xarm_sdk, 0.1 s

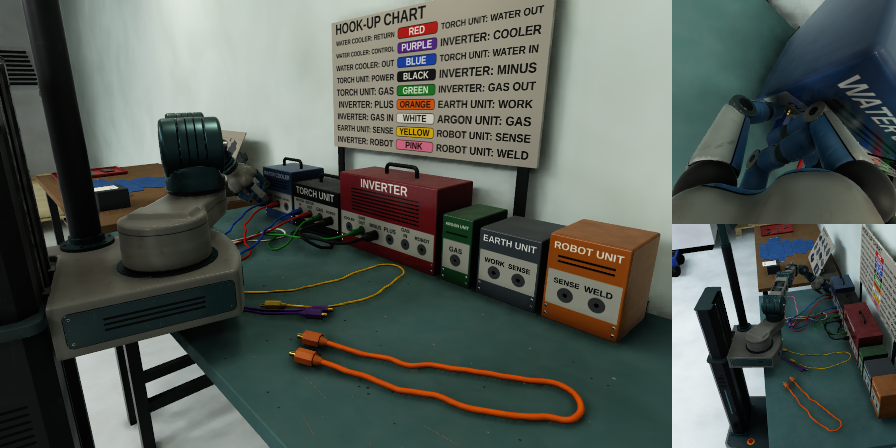R 447 648 59, 66 3 -75, 5 -100 0, 13, tips 0 -14 156, -14 0 127, 0 18 157, 23 0 96. Base. Camera -9 -726 391, 45 85 -28, 88 -47 -2
arm.set_servo_cartesian([447.2, 647.7, 59.3, 179.7, -41.4, 2.8])
arm.set_gripper_position(67)
arm.move_thumb(0.0, -13.8, 156.2)
arm.move_index(-14.0, 0.0, 127.4)
arm.move_middle(0.0, 17.8, 157.4)
arm.move_ring(23.3, 0.0, 96.5)
base.move(0.0, 0.0, 0.0)

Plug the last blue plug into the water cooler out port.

arm.set_servo_cartesian([447.2, 647.8, 59.0, 179.6, -41.3, 2.8])
arm.set_gripper_position(0)
arm.move_thumb(0.0, -6.1, 156.9)
arm.move_index(-13.9, 0.0, 127.1)
arm.move_middle(0.0, 7.0, 152.5)
arm.move_ring(24.0, 0.0, 98.7)
base.move(-0.1, 0.0, 0.0)
